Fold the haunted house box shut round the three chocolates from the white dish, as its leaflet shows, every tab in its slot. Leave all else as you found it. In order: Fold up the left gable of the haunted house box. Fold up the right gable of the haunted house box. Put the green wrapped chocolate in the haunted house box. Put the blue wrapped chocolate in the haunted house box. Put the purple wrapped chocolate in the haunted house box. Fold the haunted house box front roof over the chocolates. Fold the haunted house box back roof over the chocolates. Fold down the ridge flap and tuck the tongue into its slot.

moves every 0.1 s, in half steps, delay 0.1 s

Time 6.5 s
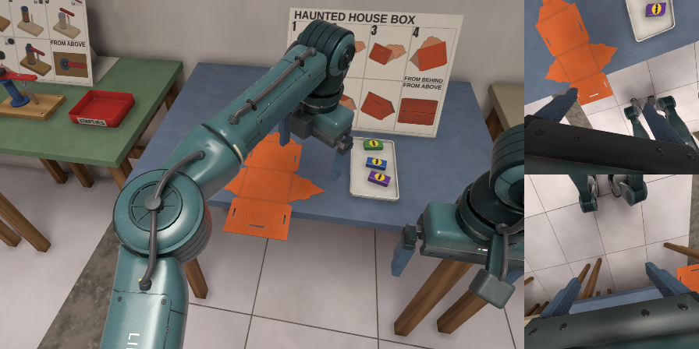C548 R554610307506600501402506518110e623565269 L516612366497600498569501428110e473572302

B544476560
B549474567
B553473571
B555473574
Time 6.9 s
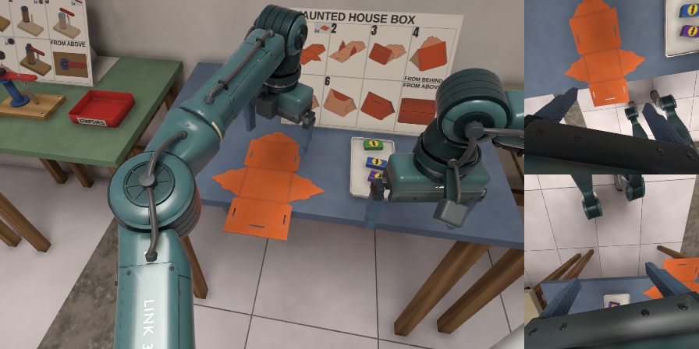C548 R547610331506600502400506498110e622565307 L498612380497600498582501443110e469572309

B554473573
B551474570
B547476565
B542478557
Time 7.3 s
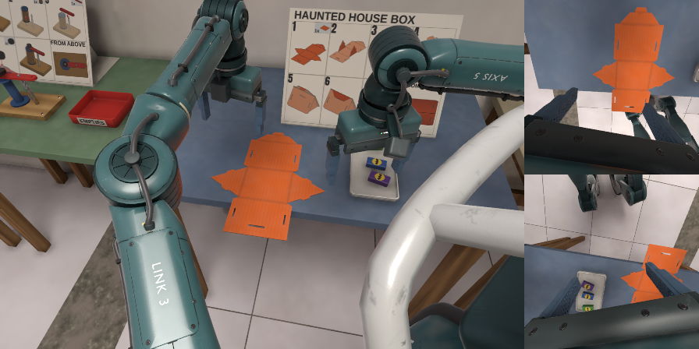C548 R536610351506600503403506478110e615565338 L478612390498600497592501460110e464572314

B535481548
B526486537
B517491525
B508495512
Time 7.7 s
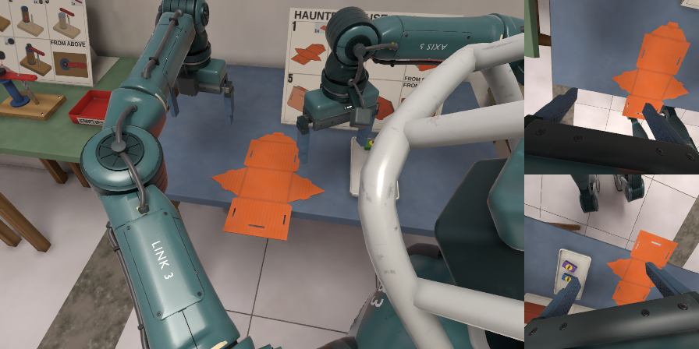C548 R525610364505600503406506465110e605565364 L462612395498600497596501473110e459572318

hold
hold
hold
hold
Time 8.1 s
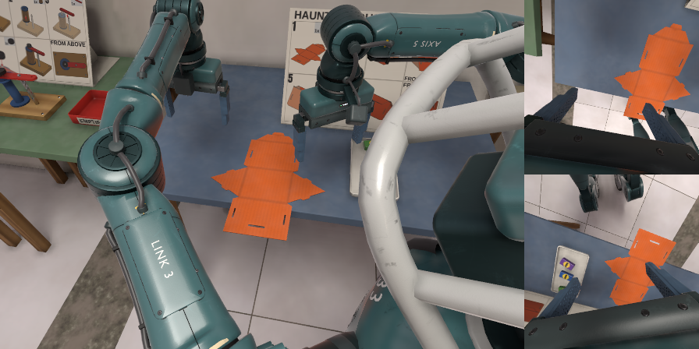C548 R524610365505600504407506464110e603565368 L461612395498600497597501474110e458572318

hold
hold
R484528503499510512460 L498532500500500500460
R467556505498522524460 L494566502500500500460
R461564507496526528460 L492578501500498500460
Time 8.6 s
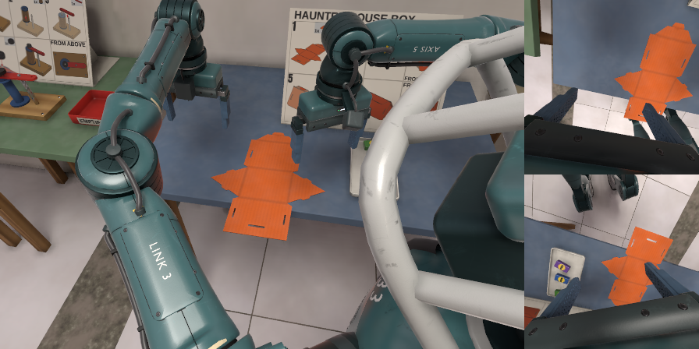C548 R522614366499600503405500469103e604567368 L461617395498600497597501474106e457573318

R461562507498524528460 L492574501500498500460
R461562507498524528460 L492572499500498500460
R461562507498526528460 L492570499500500500460e486526495
R461562509498526528460 L494564498500500500460
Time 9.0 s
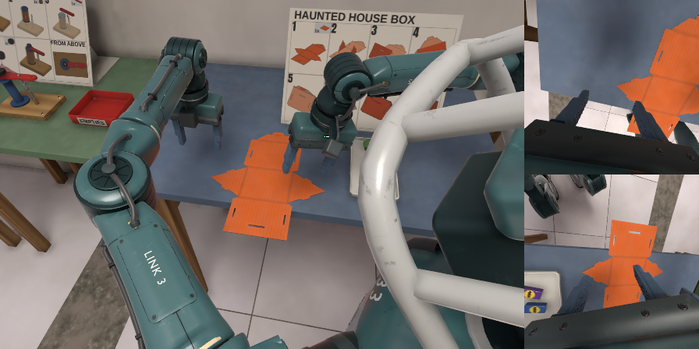C548 R513629368476597504403477491063e607579372 L459635395498600497597501475065e452583317

R461560507498524528460 L496558496500500500460
R465560507498524526460 L496550498500498500460
R467556507498522524460e504538504 L496544498500498500460
R469552506498520524464e498534502 L498542498500500500462
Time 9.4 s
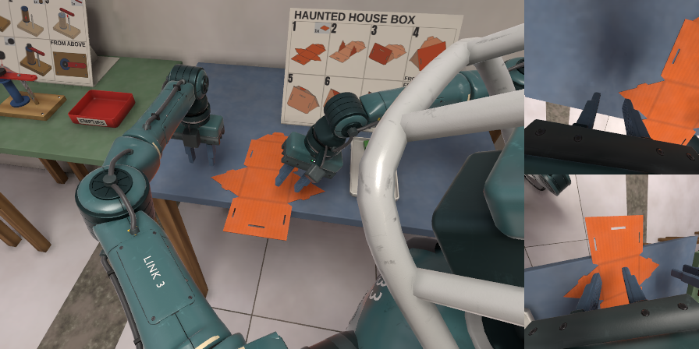C548 R506640370461592507409460507031e608586373 L458646394498600497597501476034e451587317

R472546504498518522500 L498538498
R484526501499512514500 L498522500
R496506500 L500504500
R500500500
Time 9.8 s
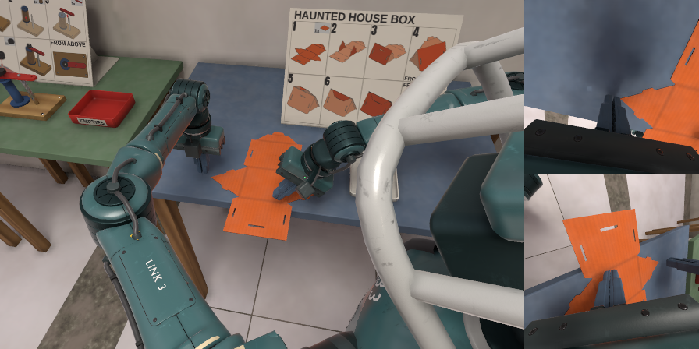C548 R502647371450586511416449517000e608593373 L458652394498600496597501476000e450591317

hold
R500502500 L500502500
R498508500 L500510498
R496516502 L500520498
R496518502500500498500 L500526500
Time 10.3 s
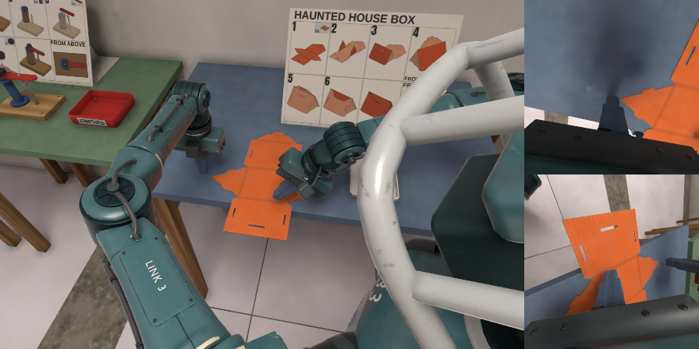C548 R502649371450586511416449517000e608594373 L458654394498600496597501476000e450592317

R496518502 L502524500502500500500
R496518502 L502514498
R496516500
R498510500 L502504498
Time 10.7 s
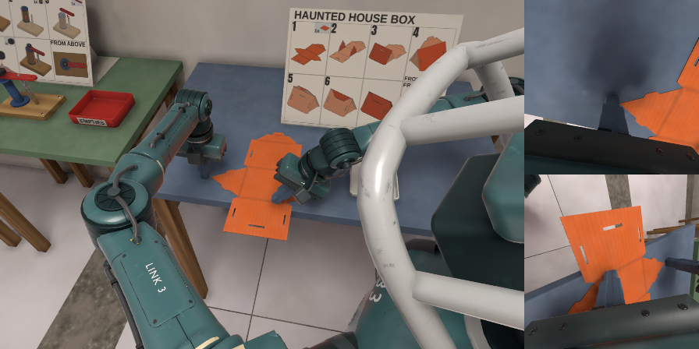C548 R501653372451586511415449517000e606596373 L458657394498600498597501476000e450594316

L506504496
L510504497
L510504499
L508502499
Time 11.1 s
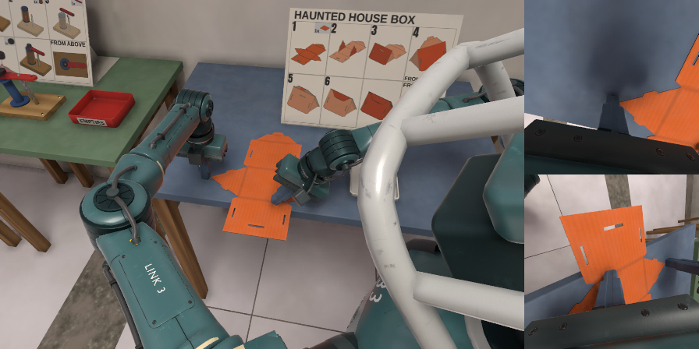C548 R501653372451586512416449517000e606596373 L459657393498600498597502476000e450593316

L506500498e500494500
L504496500e502492502
L504492500e502494502
L506484500e500494500
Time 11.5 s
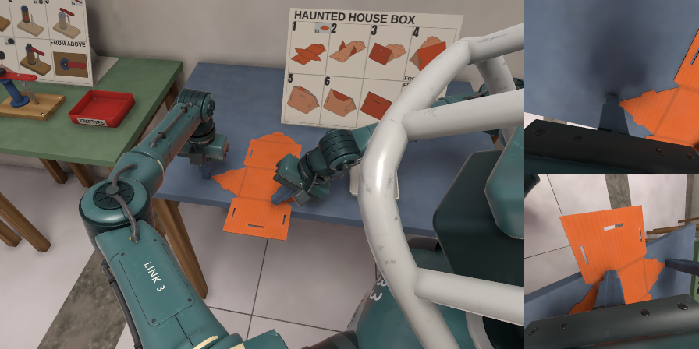C548 R501653372450586512416449517000e606596373 L459657393498600497597502476000e450592316

L506476498e498488498
L512468497e500478500
L512466495e498482498
L500492498e500496502
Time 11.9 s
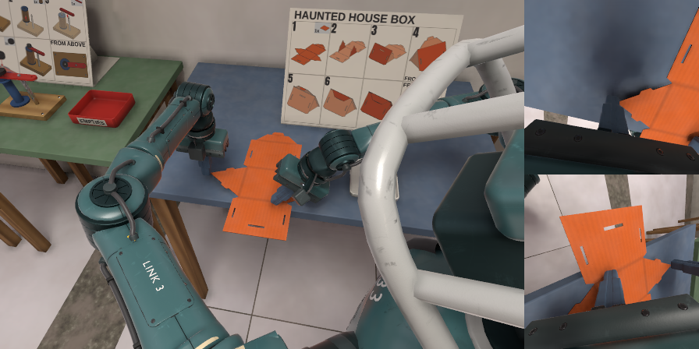C548 R501653372451586512416449517000e606596373 L460652393498600498597502476000e449590316

L486526501
L486538503
L492534503
L500520502
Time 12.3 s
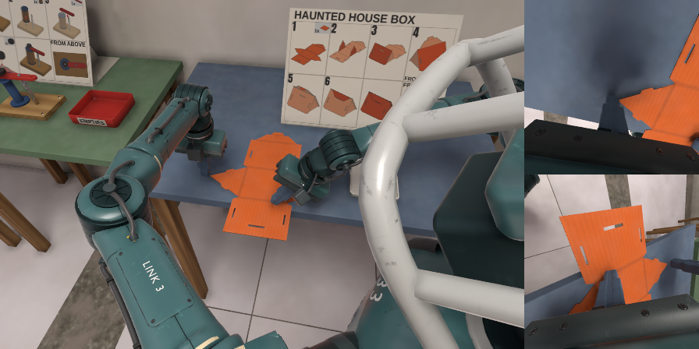C548 R501653372451586512416449517000e606596373 L458656393498600497597501476000e450592316

L504510500
L506504500
L508502499
R498508500 L510496499
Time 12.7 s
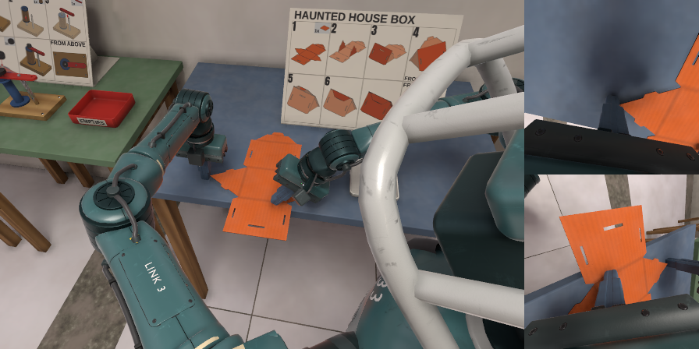C548 R501653372451586512416449517000e606596373 L458657393498600497597502476000e450593316

L506490500
L508478501
L512468499
L516462497
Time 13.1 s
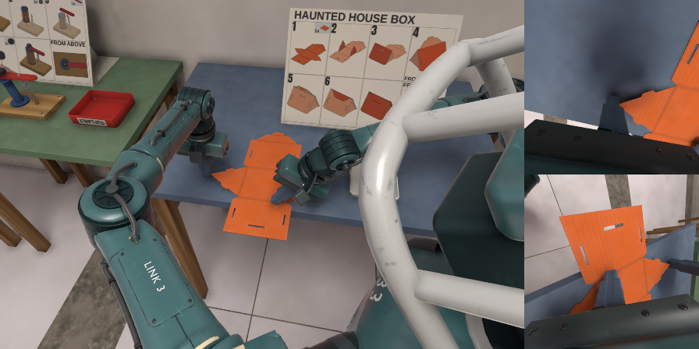C548 R501653372451586512416449517000e606596373 L460654393498600497597502476000e450591316

L522458496498500496500
L531458494497500486500
L537462491496500478500
L539470491494500471500
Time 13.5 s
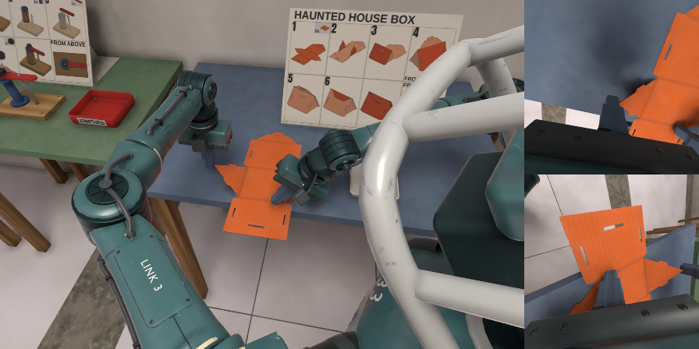C548 R501653372451586512416449517000e606596373 L465645392504600496597495476000e449588316

L539478493493500467500
L537488495493500465500
L539496495493500465500e502516502
L539502493493500465500e502518504
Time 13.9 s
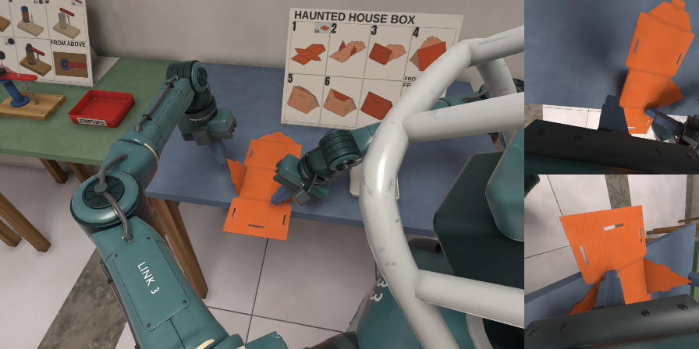C548 R501653372451586512416449517000e606596373 L474642390528595491593470477000e449590316

L539502493495500465500e498524500
L537506493495500465500e498530500
L535506495495500467500e502528502
L539512495496500480500
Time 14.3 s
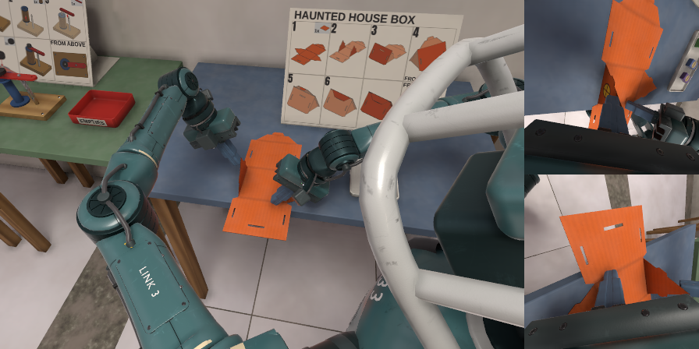C548 R501653372451586512416449517000e606596373 L482643389550586487583449479000e449595316

L543522493497500490500
L541528493
L535534493
L529536494
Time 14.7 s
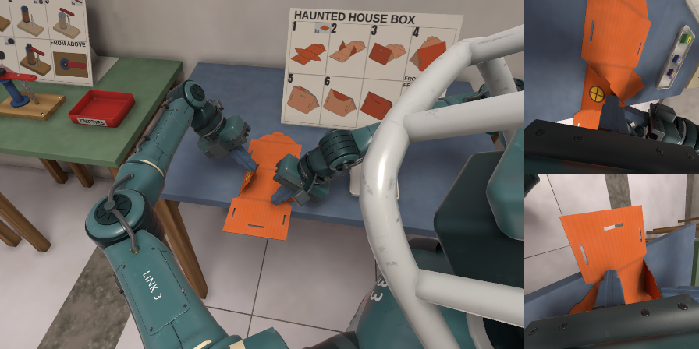C548 R501653372451586512416449517000e606596373 L491647387558580485577440480000e450600316

L522538496
L514536497
L508530499
L502516500
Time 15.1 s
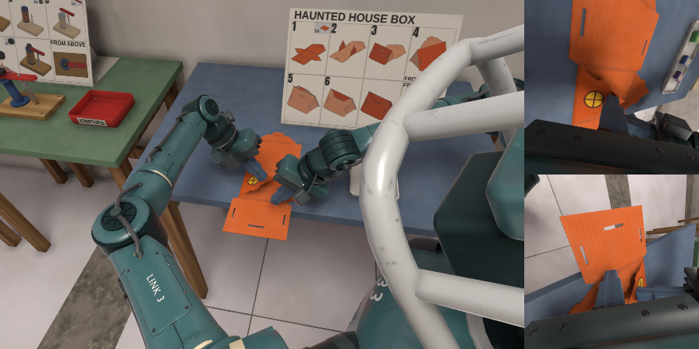C548 R501653372451586512416449517000e606596373 L496655386558580485577440480000e450604316

hold
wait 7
L500504500
L494486502
L486468501e494474502
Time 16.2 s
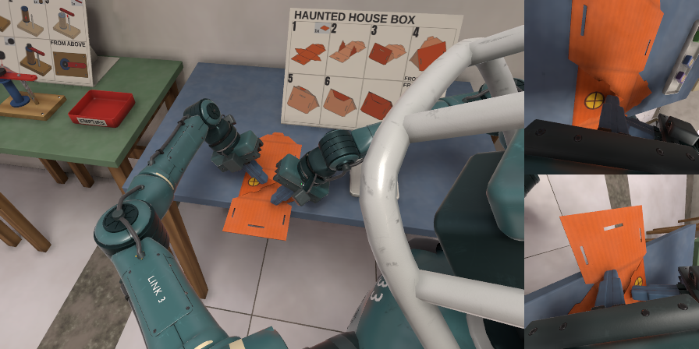C548 R501653372451586512416449517000e606596373 L496656386558580485577440480000e450604316

L474458504e492470497
L465458507
L461468509
L459478509
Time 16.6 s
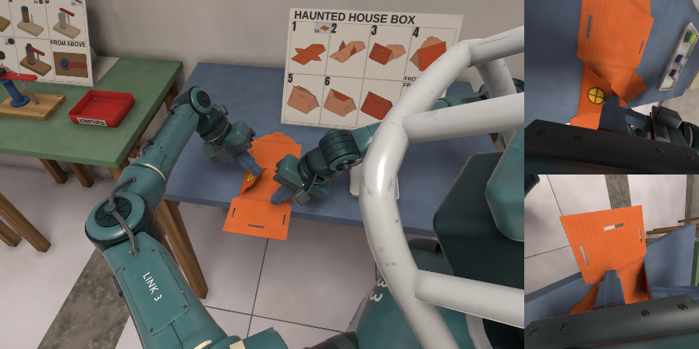C548 R501653372451586512416449517000e606596373 L491648387558580485577440480000e449600316

L459488509
L461496507
L463504507
R500504500 L466508503
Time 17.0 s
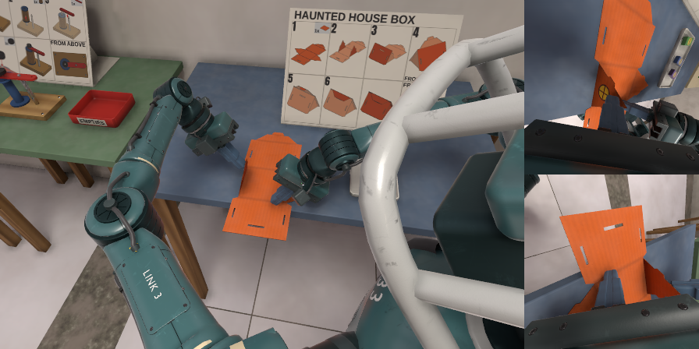C548 R501653372451586512416449517000e606596373 L482645388558580485577440480000e450598317

R508490499498500498500 L474506476
R518476499498500494500 L482504448
R536474505497500486500 L495504441
R551488510496500476500 L508510448e454502452
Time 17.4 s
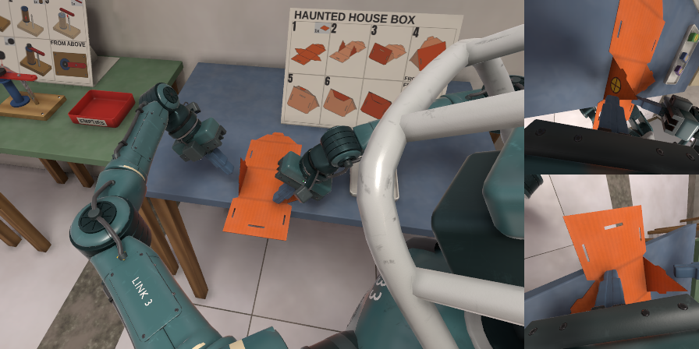C548 R503650372452587511414451518000e607594373 L476646383558580485577440480000e444599311

R557498513494500469500 L525518466500500502500
R557500513493500467500 L533522483
R557502513493500467500 L537526491
R557504513495500467500 L535524495
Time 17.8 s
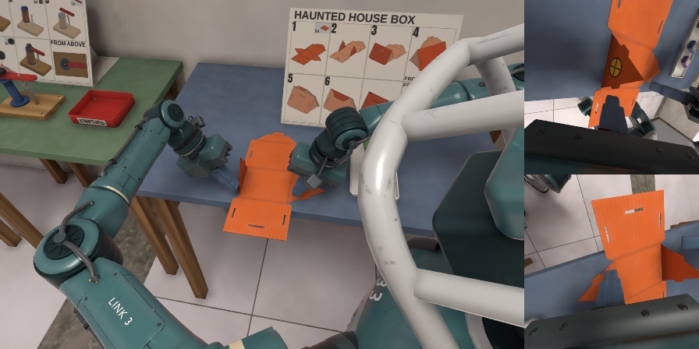C548 R514649374472596507406471519000e610588373 L481649375557581486578441480000e437600305

R557504513495500467500 L522514498
R551502512494500469500 L506504498500500502500
R532500507495500482500
L500500500
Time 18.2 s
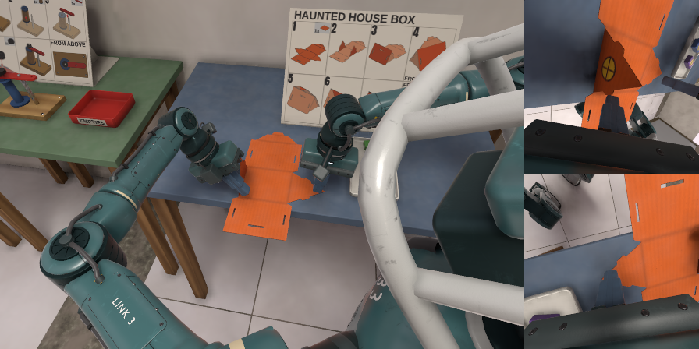C548 R526651377496600502402495520000e609585373 L486653375557581485578441480000e438602305

R502500500500500498500
hold
R504500500500500498500
R524500506497500486500
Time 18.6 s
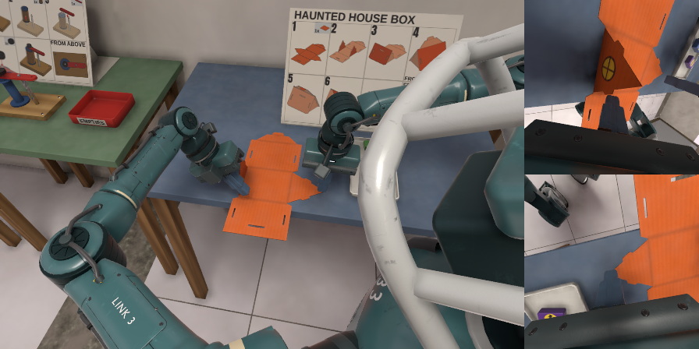C548 R528651377499600502402498520000e609585373 L486653374557581486579442480000e438602305

R541500509496500476500
R530500506497500484500
R510500501498500494500
R502500500
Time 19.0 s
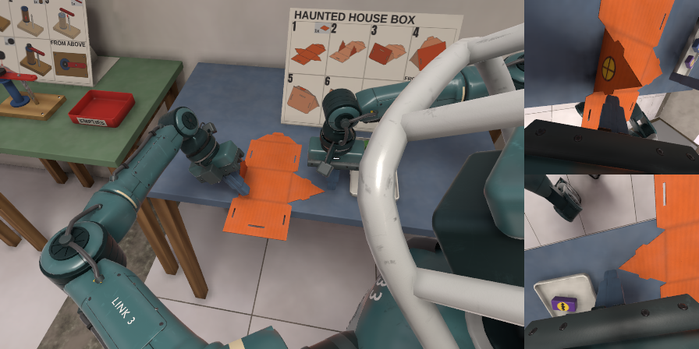C548 R534651378511599500403510520000e608583372 L486653375557581486579441480000e438602305

hold
R500502500 L500502500
R500508500 L504508500
R500516500 L508516499
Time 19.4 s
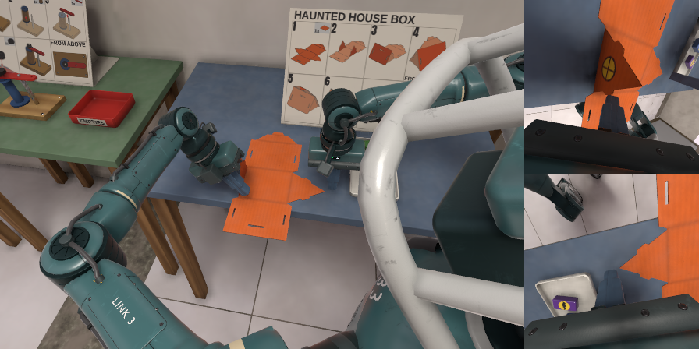C548 R534652378511599499403511520000e608584372 L486653375557581486579441480000e438602305

R500518498 L508520499500502500500
R500516498 L508520499
R500516500 L506520498
R500516500500500502500e500502500 L506520498
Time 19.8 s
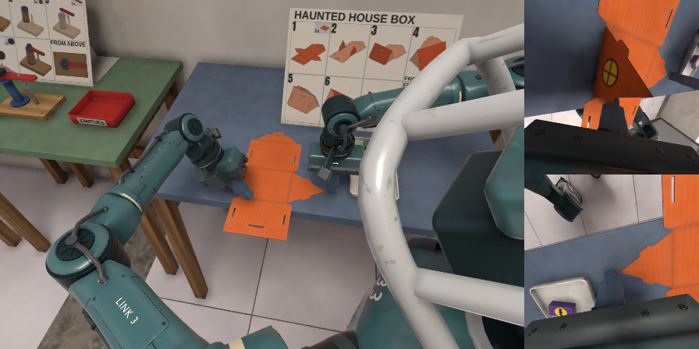C548 R534655378511599499403511520000e608585373 L488657374557581485578441479000e439604305

R498510500
R494506502 L502512498
R492506503
R490504503
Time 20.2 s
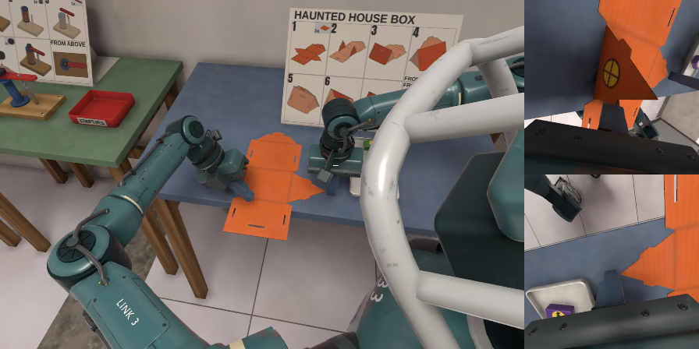C548 R534656378511599499403511520000e608585373 L488658374557581486578442479000e439605305

R490504503
R492502501
R494498502
R496492502
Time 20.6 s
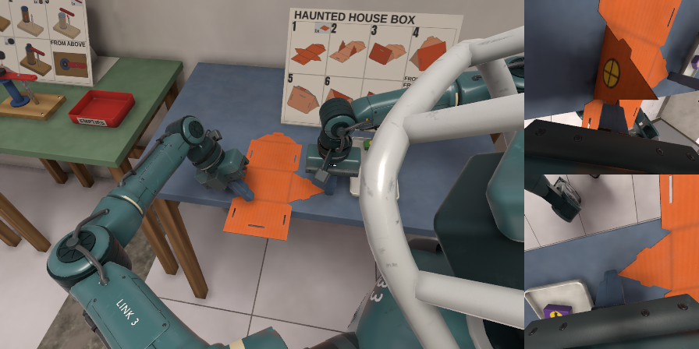C548 R533656378511599499403511520000e607585373 L488658374557581486578441479000e439605305

R496482502 L502512498
R494476502
R490466503
R488464503
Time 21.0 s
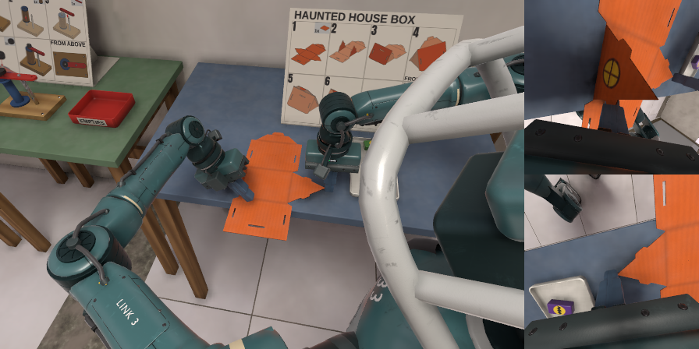C548 R532652378511599499403511520000e607584373 L488658374557581486578441479000e439605305

R502494500
R516526497
R516538497
R506534498
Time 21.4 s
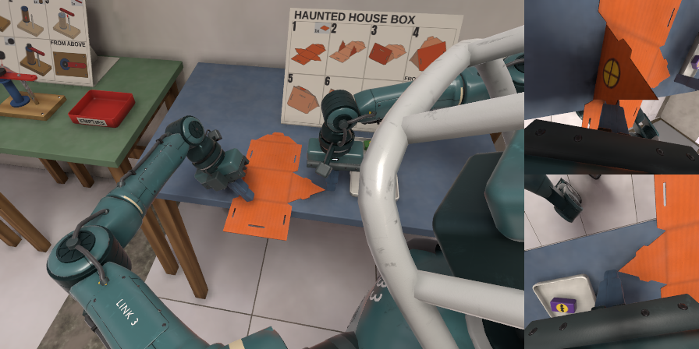C548 R534653378510599499403510520000e608584372 L488658374557581486578441479000e439605305

R500524500
R494510502
R490506501
R488504503
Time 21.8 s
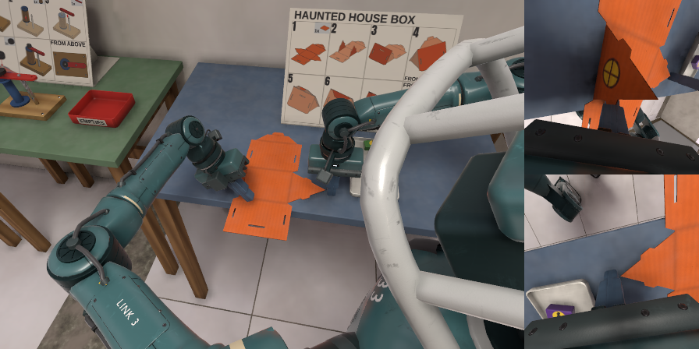C548 R534656378511599499403511520000e608586373 L488658374557581486578442479000e439605305

R488498503
R492490501
R492474499
R488464501
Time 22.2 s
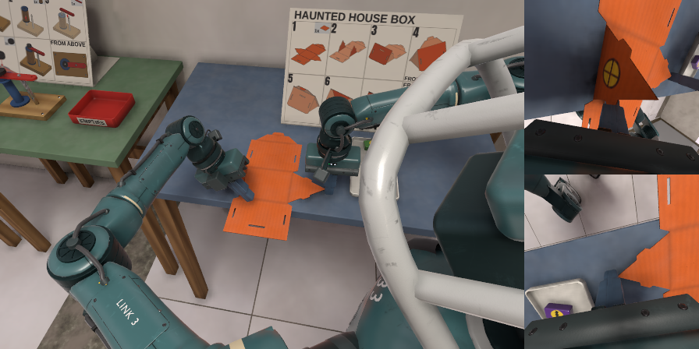C548 R532655378511599499403511520000e607586373 L488658374557581486578441479000e439605305

R484460503
R480458504502500504500
R471458508503500512500e500476496
R463460509504500522500
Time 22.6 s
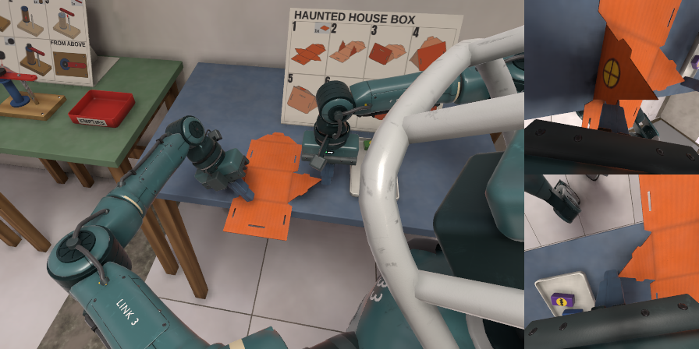C548 R528645379507600500402507520000e605581372 L488658374557581486578441479000e439605305

R461468511506500531500
R461480511505500533500
R461490509505500535500
R461496507507500535500
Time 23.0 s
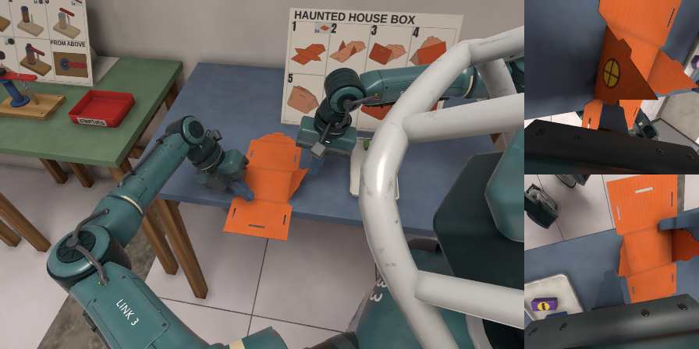C548 R520639381483598505404482520000e610582372 L488658374557581486578441479000e439605305

R463500507507500535500
R463502507507500535500
R463506507507500533500
R461508509506500531500
